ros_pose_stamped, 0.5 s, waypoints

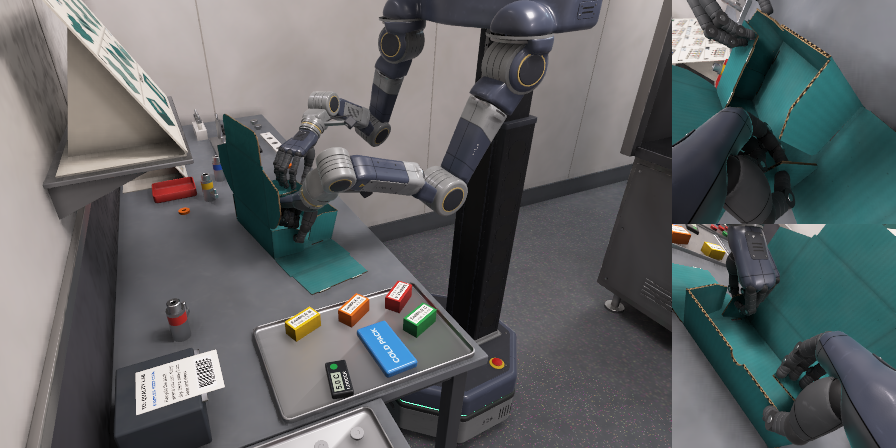R 469 -88 82, 26 17 -95, 78 54 31, 38, tips 17 24 124, 21 73 125, 4 81 125, -13 77 122, -27 74 109. L 559 97 35, 35 0 -94, 0 100 0, 0, tips 14 -36 106, 20 -50 106, 7 -46 62, -10 -43 56, -22 -42 51. Base. Camera 841 925 570, -37 -79 -50, -89 45 -4
right_pose: {position: {x: 0.4688, y: -0.0875, z: 0.0816}, orientation: {x: 0.462, y: 0.873, z: 0.137, w: 0.079}}
right_gripper: {position: 0.0376}
right_thumb: {thumb_x: 0.0175, thumb_y: 0.0244, thumb_z: 0.1239}
right_index: {index_x: 0.0210, index_y: 0.0733, index_z: 0.1245}
right_middle: {middle_x: 0.0036, middle_y: 0.0808, middle_z: 0.1246}
right_ring: {ring_x: -0.0128, ring_y: 0.0773, ring_z: 0.1223}
right_little: {little_x: -0.0269, little_y: 0.0736, little_z: 0.1088}
left_pose: {position: {x: 0.5585, y: 0.0973, z: 0.0351}, orientation: {x: 0.001, y: 0.984, z: -0.002, w: 0.179}}
left_gripper: {position: 0.0000}
left_thumb: {thumb_x: 0.0139, thumb_y: -0.0358, thumb_z: 0.1060}
left_index: {index_x: 0.0198, index_y: -0.0499, index_z: 0.1056}
left_middle: {middle_x: 0.0065, middle_y: -0.0458, middle_z: 0.0620}
left_ring: {ring_x: -0.0102, ring_y: -0.0430, ring_z: 0.0559}
left_little: {little_x: -0.0220, little_y: -0.0419, little_z: 0.0506}
base: {forward: 0.0000, left: 0.0000, turn_left: 0.000}

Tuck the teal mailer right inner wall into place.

right_pose: {position: {x: 0.4667, y: -0.0882, z: 0.0773}, orientation: {x: 0.453, y: 0.866, z: 0.186, w: 0.099}}
right_gripper: {position: 0.0448}
right_thumb: {thumb_x: 0.0152, thumb_y: 0.0156, thumb_z: 0.1237}
right_index: {index_x: 0.0209, index_y: 0.0798, index_z: 0.1251}
right_middle: {middle_x: 0.0044, middle_y: 0.0798, middle_z: 0.1249}
right_ring: {ring_x: -0.0129, ring_y: 0.0816, ring_z: 0.1213}
right_little: {little_x: -0.0280, little_y: 0.0835, little_z: 0.1088}
left_pose: {position: {x: 0.5581, y: 0.0952, z: 0.0235}, orientation: {x: 0.003, y: 0.985, z: -0.001, w: 0.173}}
left_gripper: {position: 0.0002}
left_thumb: {thumb_x: 0.0200, thumb_y: -0.0547, thumb_z: 0.0949}
left_index: {index_x: 0.0228, index_y: -0.0369, index_z: 0.0975}
left_middle: {middle_x: 0.0065, middle_y: -0.0452, middle_z: 0.0632}
left_ring: {ring_x: -0.0106, ring_y: -0.0425, ring_z: 0.0556}
left_little: {little_x: -0.0213, little_y: -0.0411, little_z: 0.0513}
base: {forward: 0.0000, left: -0.0001, turn_left: 0.000}
